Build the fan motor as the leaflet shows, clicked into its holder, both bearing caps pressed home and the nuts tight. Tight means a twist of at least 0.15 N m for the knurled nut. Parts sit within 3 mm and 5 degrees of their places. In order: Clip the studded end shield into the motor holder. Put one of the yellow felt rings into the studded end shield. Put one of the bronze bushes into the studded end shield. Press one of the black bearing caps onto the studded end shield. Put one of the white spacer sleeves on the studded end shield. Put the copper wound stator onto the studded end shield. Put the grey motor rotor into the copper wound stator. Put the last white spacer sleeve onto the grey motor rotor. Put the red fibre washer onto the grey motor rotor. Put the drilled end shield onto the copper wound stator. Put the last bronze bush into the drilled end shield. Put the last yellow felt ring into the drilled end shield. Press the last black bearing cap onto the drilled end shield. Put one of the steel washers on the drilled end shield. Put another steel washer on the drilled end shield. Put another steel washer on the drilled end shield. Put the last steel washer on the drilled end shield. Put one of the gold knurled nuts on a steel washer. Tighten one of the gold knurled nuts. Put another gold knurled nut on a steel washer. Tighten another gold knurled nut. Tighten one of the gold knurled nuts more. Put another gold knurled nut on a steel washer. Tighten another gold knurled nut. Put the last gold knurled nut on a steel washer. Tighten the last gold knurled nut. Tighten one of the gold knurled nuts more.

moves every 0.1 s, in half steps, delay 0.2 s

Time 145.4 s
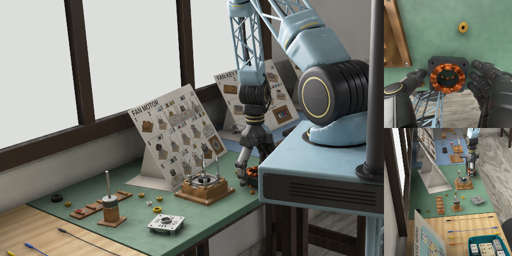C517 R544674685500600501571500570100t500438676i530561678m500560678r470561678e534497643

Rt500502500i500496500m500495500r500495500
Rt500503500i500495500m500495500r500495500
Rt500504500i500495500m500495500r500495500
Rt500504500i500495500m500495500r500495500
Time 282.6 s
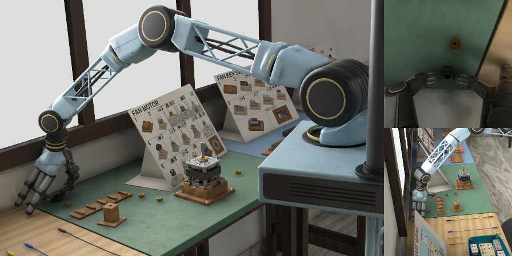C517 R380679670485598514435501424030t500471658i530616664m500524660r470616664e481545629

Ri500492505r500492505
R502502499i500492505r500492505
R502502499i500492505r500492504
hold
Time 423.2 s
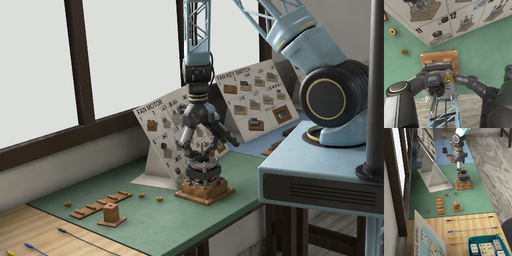C517 R500653679500600500577500564027t500474658i530624657m500524660r470625657e512488614

Rt500503500m500496500
Rt500505500m500495500
Rm500495500
Rt500504501m500495500
Rt500503500m500500499
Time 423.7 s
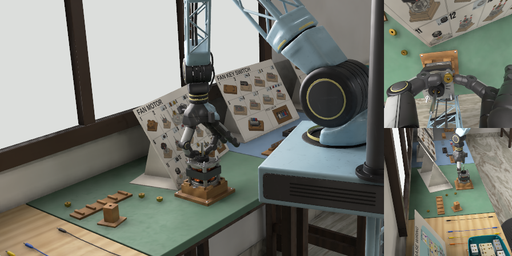C517 R500653679500600500577500564020t500477658i530624657m500520660r470625657e512488614

Rt500503500m500500499
R500500500500520500500t500500499i500499501m500496498r500499501
R500500500500554500500t500501498i500495505m500492497r500496503
R500500500500580500500t500503497i500493506m500489495r500492507
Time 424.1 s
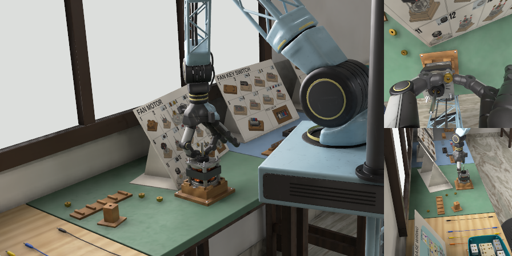C517 R500653679500600500578500562017t500480658i530624657m500520660r470625657e511488614

R500500500500588500500t500504497i500493506r500493506
R500500500500588500500t500505498i500492506m500490496r500492506
R498500501500588500500i500492506r500491506
R498500501500588500500i500492506r500492505
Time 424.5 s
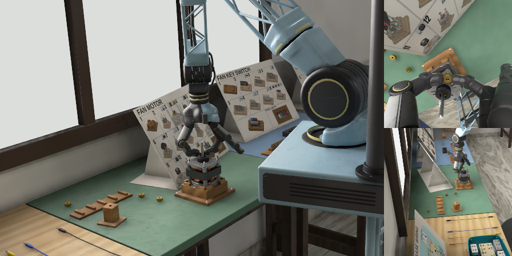C517 R500653679500600499600500509014t500479657i530617663m500517659r470618663e504492609

R498500501502586499500i500492505m500491496r500492505
R500500500502566499500i500493504r500492505
R500500500500532500500i500495503r500492505
Ri500494503r500493504
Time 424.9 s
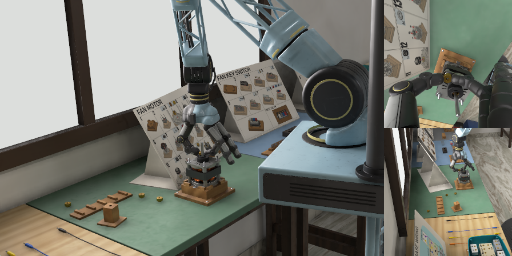C517 R500653679500600500585500447014t500479657i530607671m500516660r470607670e496496604

hold
hold
Rt500503499i500501500m500495498r500500499
Rt500500499i500503499m500499500r500502499
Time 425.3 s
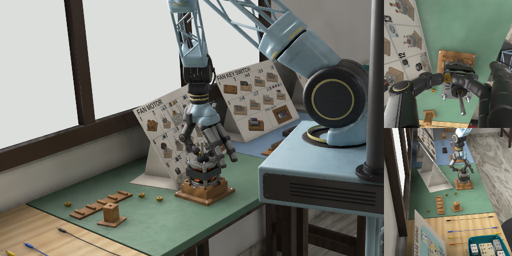C517 R500653679499600500580500441014t500479657i530600674m500516660r470599675e496496604

Rt500499500m500501500
Rt500499500
Rt500499500m500501500
Rt500498500
Rt500495500i500501499m500505499r500501499
Rt500495500i500511493m500506499r500512493
Rt500497500i500513491m500505500r500516490
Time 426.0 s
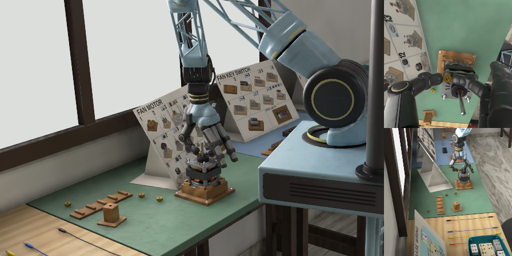C517 R500653679500600500581500441020t500476657i530603673m500520660r470601674e496496604

Rt500500501i500512491m500502500r500514490
R500500500500480500500i500509492m500500501r500511491
R500500500500446500500t500501500i500509493r500509492
R500498500500422500500i500507494r500509492
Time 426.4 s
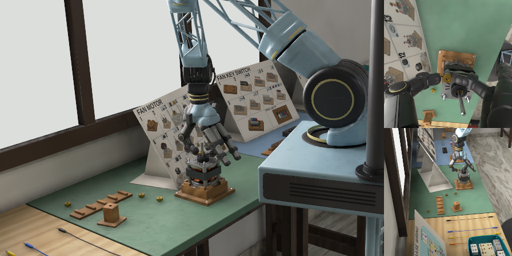C517 R500653679500600500584500445027t500474658i530617663m500524660r470616664e496496604

R500498500500412500500r500505496
R500500500500412500500r500505496
R501498502500412500500r500503497
R500498500500412500500i500503497
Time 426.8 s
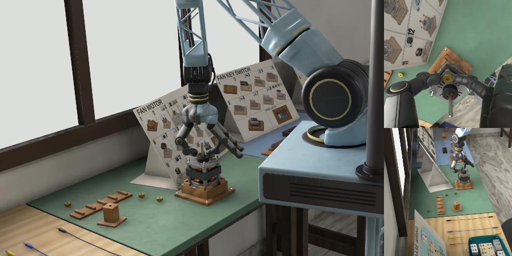C517 R500653679500600500600500505026t500474658i530620661m500524660r470623658e504492609

R500500500501414502500i500503497r500502498
R500500500500434500500i500503497
R502500499498468501500i500503497
Ri500503497
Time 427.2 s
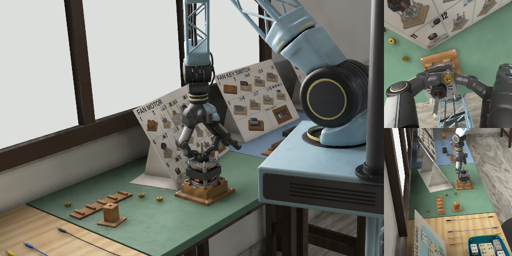C517 R500653680500600500579500561026t500474658i530618663m500524660r470622659e511488614

hold
Ri500505496r500503497
hold
Ri500506495
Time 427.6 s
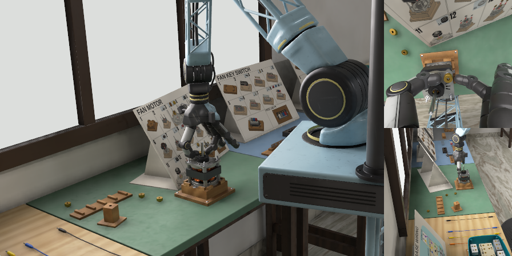C517 R500653679500600499577501564026t500474658i530616664m500524660r470623659e512488615

Rt500503500i500506495m500496499r500502498
Rt500505500m500495499
Rm500495500
Rt500504500m500495500
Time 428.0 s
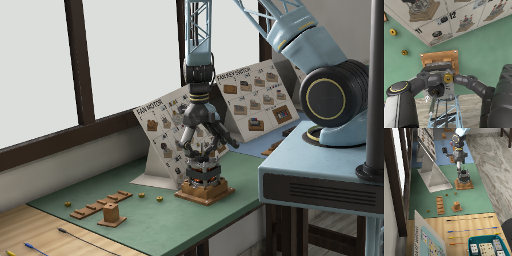C517 R500653679500600499577501564021t500476658i530624658m500521660r470622660e512488615

Rt500503500m500501500
Rt500498500m500499500
Rt500500499i500499501m500495498r500502498
Rt500502498i500495504m500491496r500498501
Rt500505497i500492507m500490495r500494505
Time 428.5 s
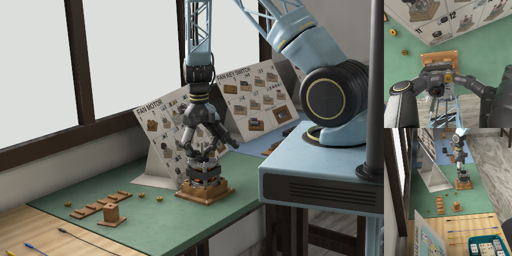C517 R500653679500600499577501564017t500478658i530625657m500519660r470621660e512488615

Ri500493506r500493505
R497500499502520499500t500505498i500492506m500491496r500494504
R499498498502554499500i500491506r500496503
R499498498500580500500i500493505
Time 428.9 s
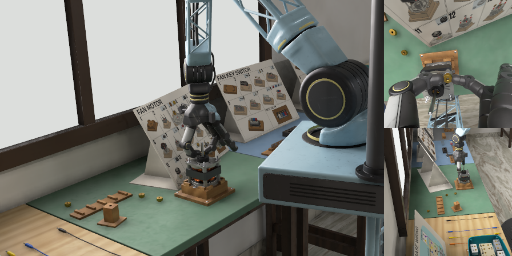C517 R500653679500600500584500555014t500480657i530614666m500517659r470607671e511489615

R500500500500588500500i500492505m500490496r500502499
R500500500500588500500i500492505
R500498500500588500500
R500500500500588500500i500495502
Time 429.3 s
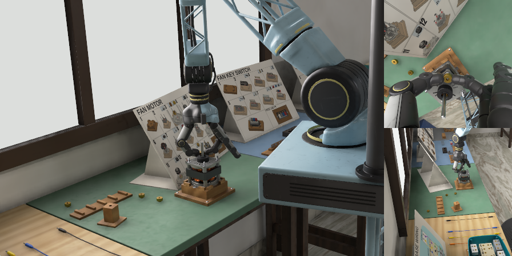C517 R500653679499600500600501501014t500480657i530605672m500517660r470608670e504492609

R500500500500588500500
R500500500500568500500i500496502r500499500
R500500500499532498500i500495502
Ri500495502r500498501
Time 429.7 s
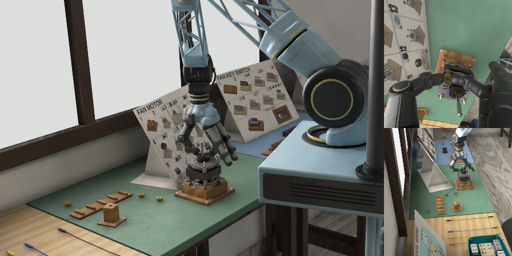C517 R500653679499600500582501443014t500479657i530600674m500516660r470608670e496496604

Rr500494503
hold
Rt500503499m500495498r500499501
Rt500501500i500501500m500499500r500504498
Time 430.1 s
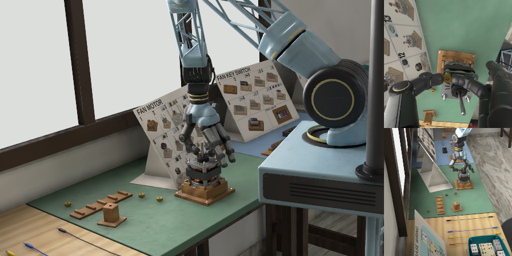C517 R500653679500600500580500440014t500479657i530595676m500516660r470602673e495496604

Rt500499500m500501500
hold
Rt500499499m500501499
Rt500498500
Rt500495500i500502499m500505500r500502499
Rt500494500i500515492m500505500r500510493
Rt500497500i500520488r500512491
Rt500500501i500520487r500511492
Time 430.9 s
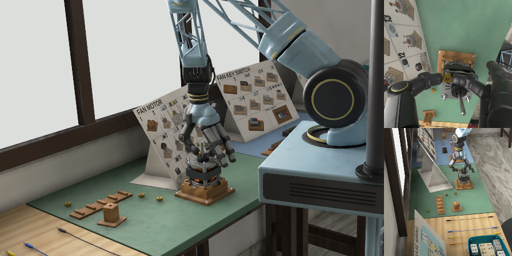C517 R500653679500600500580500441025t500474657i530601674m500522660r470610669e495496604

R500500500500480500500i500513490r500509492
R500500500500446500500t500501500i500509493r500506495
R501498502501420502500i500504496r500504496
R501498502501412502500
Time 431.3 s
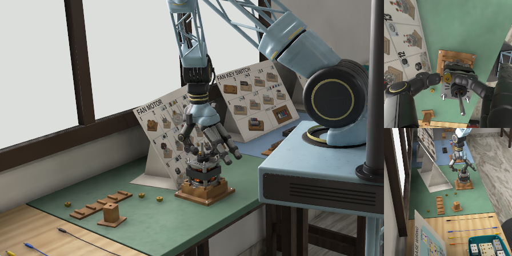C517 R500653679500600500587500450027t500474658i530620661m500523660r470621660e498495605

R500500500500412500500i500505496r500501499
R497500499500412500500i500503497
R500498500500412500500i500504496
R502498499500414500500i500502498
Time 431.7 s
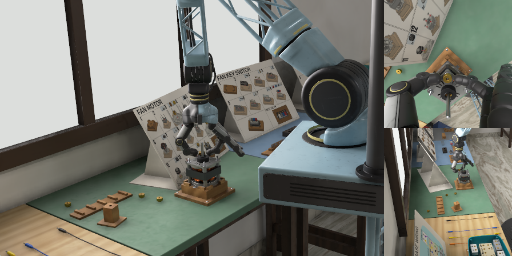C517 R500653679500600500599500514026t500474658i530622659m500523660r470624657e506491611

R500498500500434500500
R500500500500468500500
hold
hold
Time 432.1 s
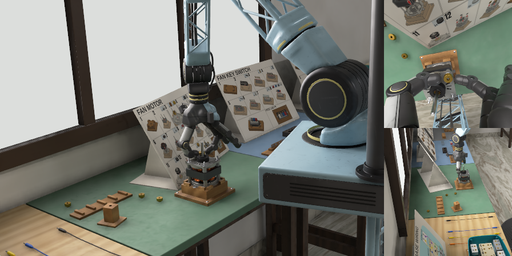C517 R500653679500600500577500564026t500474658i530625657m500523660r470625657e512488615

Rt500502500m500498500
Rt500505500m500495500
hold
Rt500504500m500495500
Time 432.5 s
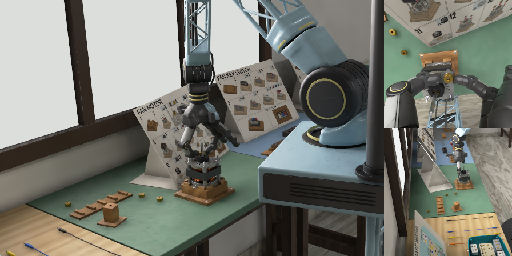C517 R500653679500600500577500564025t500475658i530625657m500523660r470625657e512488615

Rt500503500m500495500
Rt500503500m500501500
Rt500500499i500499501m500498498r500499501
Rt500501498i500494505m500494496r500495505
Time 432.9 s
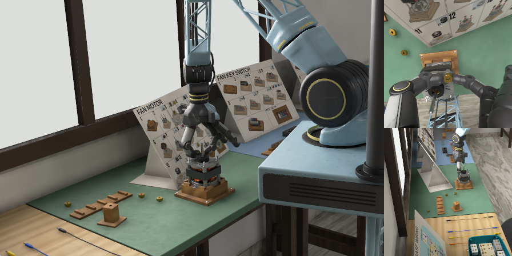C517 R500653679500600500577500564017t500479658i530625657m500519661r470625657e512488615

Rt500503497i500493506m500489495r500493506
Rt500504498i500492506m500490496r500493506
R499500498500506500500t500505498i500492506r500492506
R499500498500536500500i500492506r500492506
R499500498500570500500i500492505m500491496r500492506
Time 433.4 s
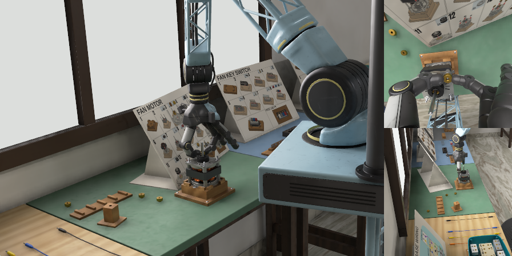C517 R500653680500600500577500563014t500479657i530617663m500517659r470617663e512488615

R499500498500586500500i500492505r500492505
R500500500500588500500i500492505r500493504
R500500500500588500500i500492505
R500500500500588500500i500492504r500494503
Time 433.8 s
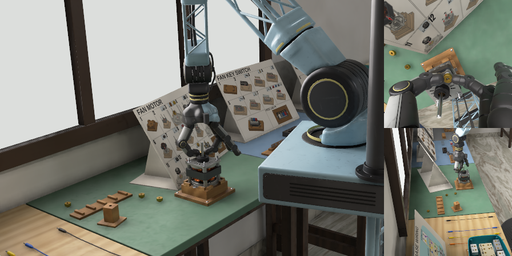C517 R500653679500600500600500509014t500480657i530606671m500517659r470606671e505491610

R500500500500588500500i500493503r500494503
R500500500502580499500
R500500500502550499500i500496502r500495502
R500500500500518500500
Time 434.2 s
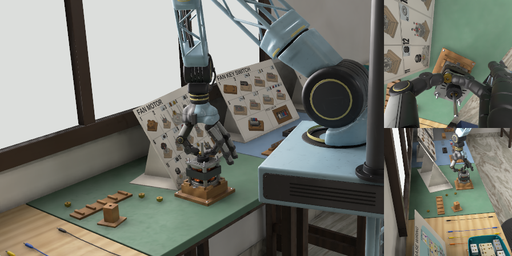C517 R500653679499600500588501453014t500480657i530597675m500517659r470600674e497495604

Rr500496502
hold
Rt500503498m500493497r500499500
Rt500501499m500498499r500501499
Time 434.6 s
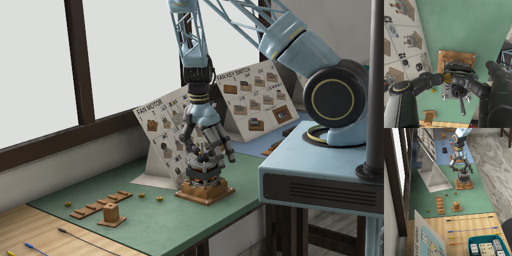C517 R500653679499600500580501440014t500480657i530594676m500517659r470595676e496496604

Rt500499500m500501500
hold
Rt500499500
Rt500499500m500501500
Rt500497500m500503500
Rt500495500m500504500
Rt500496500
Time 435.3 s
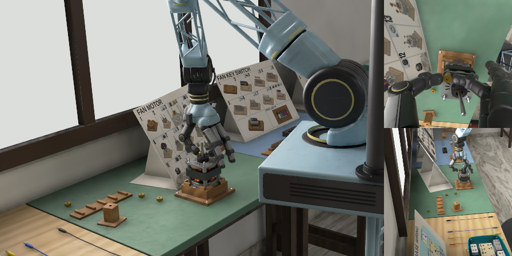C517 R500653679499600500580501441019t500477657i530594677m500519660r470596675e496496604

Rt500498500i500515492m500502500r500513493
R500500500500494500500i500517491r500520488
R500500500500464500500t500500501i500520488m500501500
R500500500500430500500i500516489r500513491
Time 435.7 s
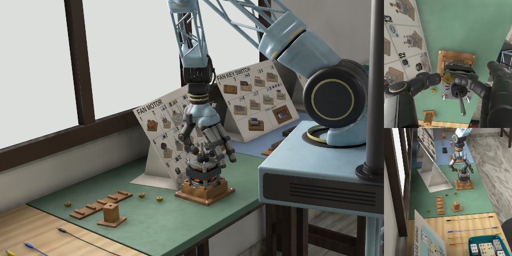C517 R500653679499600500581500442026t500474657i530606671m500523660r470607670e496496604

R500498500500414500500i500512490r500509494
R500498500500412500500i500507494r500507495
R500498500500412500500i500504496r500505496
R500498500500412500500
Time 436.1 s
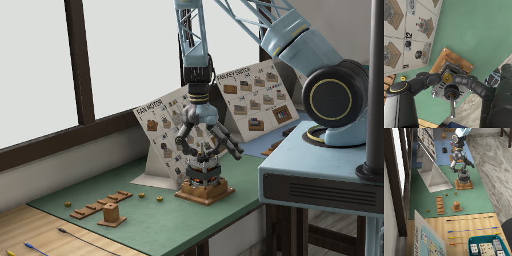C517 R500653679500600500600500497026t500474658i530622659m500523660r470622659e503492609

R500500500500414500500
R500500500500420500500i500501499
R500500500500450500500
hold
